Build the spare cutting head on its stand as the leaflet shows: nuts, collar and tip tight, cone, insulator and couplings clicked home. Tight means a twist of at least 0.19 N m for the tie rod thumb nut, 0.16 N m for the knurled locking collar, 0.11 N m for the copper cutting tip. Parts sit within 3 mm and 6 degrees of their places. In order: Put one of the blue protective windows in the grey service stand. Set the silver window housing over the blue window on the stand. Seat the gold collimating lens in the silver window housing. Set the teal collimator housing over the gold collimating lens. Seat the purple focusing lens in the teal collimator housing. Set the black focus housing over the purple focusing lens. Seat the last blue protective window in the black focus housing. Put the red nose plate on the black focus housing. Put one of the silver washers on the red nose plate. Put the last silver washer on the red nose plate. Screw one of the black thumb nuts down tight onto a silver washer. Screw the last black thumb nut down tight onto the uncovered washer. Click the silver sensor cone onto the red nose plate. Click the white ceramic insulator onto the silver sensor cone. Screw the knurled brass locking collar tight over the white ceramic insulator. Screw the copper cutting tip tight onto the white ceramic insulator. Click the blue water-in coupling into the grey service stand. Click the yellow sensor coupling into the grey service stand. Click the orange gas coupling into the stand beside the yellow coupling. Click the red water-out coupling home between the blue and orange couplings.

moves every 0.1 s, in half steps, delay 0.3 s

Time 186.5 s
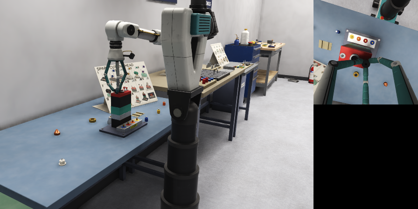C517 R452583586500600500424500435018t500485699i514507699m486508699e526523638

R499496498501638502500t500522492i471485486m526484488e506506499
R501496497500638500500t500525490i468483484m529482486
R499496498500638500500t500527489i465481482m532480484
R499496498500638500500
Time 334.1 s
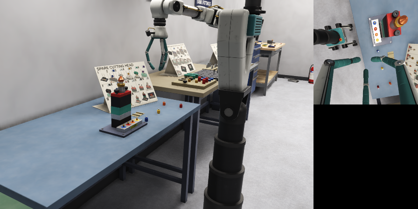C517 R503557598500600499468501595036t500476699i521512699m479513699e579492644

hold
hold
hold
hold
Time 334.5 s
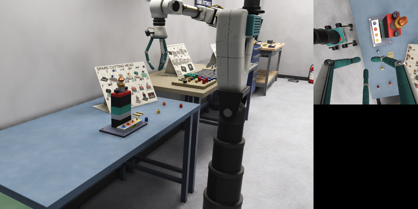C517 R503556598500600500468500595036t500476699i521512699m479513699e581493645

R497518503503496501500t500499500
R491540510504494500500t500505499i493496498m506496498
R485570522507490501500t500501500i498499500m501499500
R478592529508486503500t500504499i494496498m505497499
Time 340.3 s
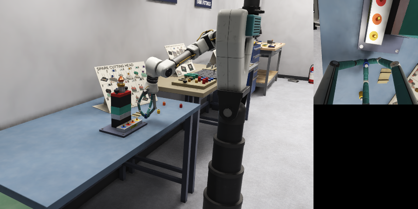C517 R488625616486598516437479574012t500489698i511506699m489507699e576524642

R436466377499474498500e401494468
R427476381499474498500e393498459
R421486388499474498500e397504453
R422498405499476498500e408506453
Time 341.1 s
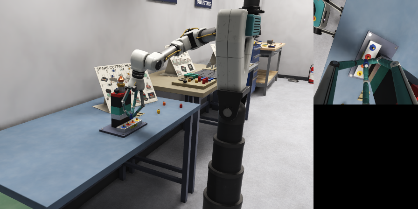C517 R469615581485598510418482554012t500489698i511506699m489507699e549522633

R486508487
hold
hold
hold
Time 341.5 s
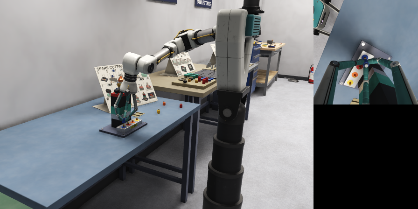C517 R462618574485598509414483549012t500489698i511506699m489507699e540524627

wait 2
R501500497t500520492i470484485m528484486
R503504497t500521492m529483486
R505508496i469483484m530483485
R505512496
R503512497
R501514497
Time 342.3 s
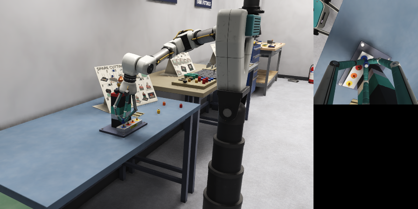C517 R462618574485598509414483549011t500489698i511506699m489507698e539525626

R501514497
R501514497
R501516497
R499518498
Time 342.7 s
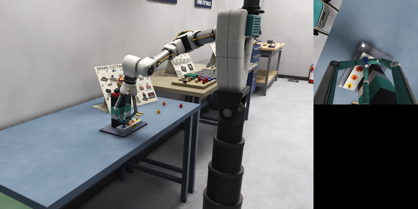C517 R462621574485598509414483549011t500489698i511506699m489507698e540526626

R499518498
R501522497
R501524497
R501526497
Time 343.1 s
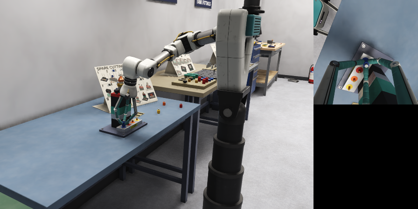C517 R462622574485598509414482549011t500489698i511506699m489507698e540527626

hold
Rt500522492i471482486m529482486
R502516499
hold
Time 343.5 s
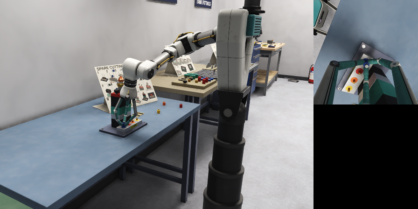C517 R462624574485598509414482549011t500490698i510507698m489508698e539528625

R502516499
hold
R502506499t500520492i473483487m528483487
R502496499t500516494i479487490m522486490
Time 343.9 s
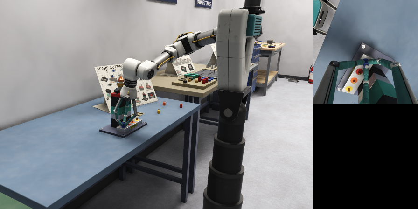C517 R462624574484598509414482549011t500490698i510507698m488508698e539528625

R502494499t500506498i492495497m509495497
Rt500499500i499500500m499500500
R501496497t500499500i500501500
Rt500498500i501501500m498501500
Rt500498500m498501500
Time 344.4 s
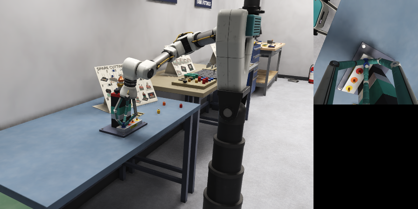C517 R462623574485598509414483549013t500490698i511507699m488508699e540528625

Rt500496500i503501499m497502500
Rt500497500m498501500
Ri503501500
Rt500497501i502501501m499500500
R501496497t500496501i502501501e502492504
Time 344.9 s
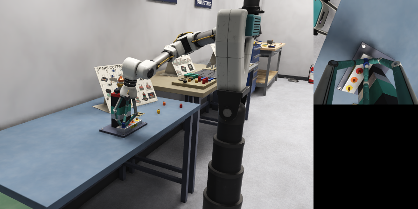C517 R462623574485598509414483549019t500486698i513509699m485510699e540528626

R501478497e501482506
R502458499t500496501i503501500m497501500
R513446505
R527446517
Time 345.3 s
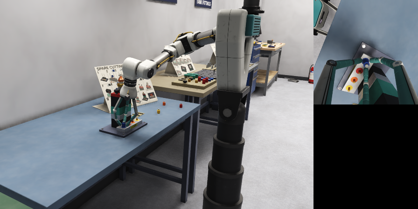C517 R462623574485598509414483549026t500481699i516510699m483510699e540528626

R549456542t500499500
R565466565
R575478592501500502500e604474560
R575488609e614474557
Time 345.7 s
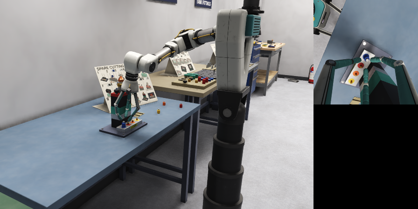C517 R465615576485598509414482549031t500478699i519511699m481511699e541524628

R574496616e621476552
R571502620e622478545
R570504622
R567504624503498501500
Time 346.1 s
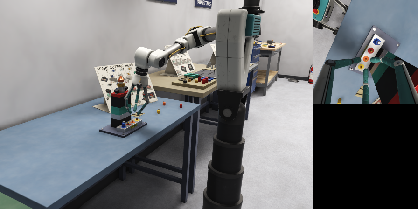C517 R476612591484598509415481548032t500478699i519511699m480511699e556520637

R563506625
R561508626
R558510630e598486510
R557512628e592486506
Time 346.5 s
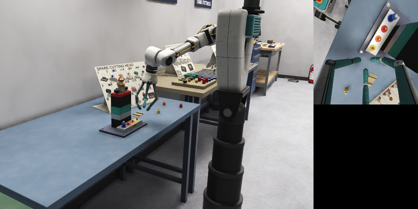C517 R487613611483598509414481548032t500478699i519511699m480511699e575516643

R557514628503500501500e580484503
R555518622
R548522612
R542526597501500502500
